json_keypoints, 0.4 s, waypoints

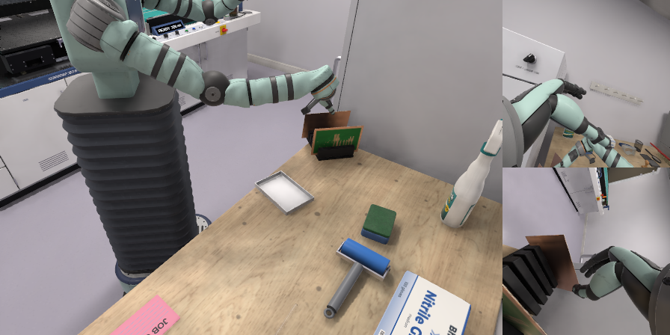R 657 -152 134, 57 11 -82, -9 99 8, 24, tips 13 21 104, 18 58 105, 4 57 105. L 502 40 494, -31 -93 -20, -83 37 -41, 81, tips 13 10 103, 18 -89 104, 3 -89 105. Camera 304 -1065 635, 8 78 -62, 99 -10 0
{"right": {"points": [589.1, -165.4, 232.0, 659.0, -173.6, 132.3, 655.0, -129.6, 135.7], "thumb": [12.8, 20.6, 104.0], "index": [17.8, 57.7, 105.5], "middle": [3.7, 57.4, 105.1]}, "left": {"points": [539.0, 152.1, 517.7, 459.9, 58.9, 473.0, 543.8, 22.1, 514.5], "thumb": [12.7, 10.3, 103.3], "index": [17.8, -89.0, 104.3], "middle": [3.4, -89.5, 105.3]}}

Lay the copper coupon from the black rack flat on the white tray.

{"right": {"points": [592.3, -137.9, 205.3, 662.1, -147.3, 105.6, 658.8, -102.9, 109.1], "thumb": [12.8, 20.7, 104.0], "index": [17.3, 58.2, 105.5], "middle": [4.2, 57.3, 105.1]}, "left": {"points": [538.8, 152.6, 517.9, 459.7, 59.4, 473.0, 543.6, 22.6, 514.6]}}
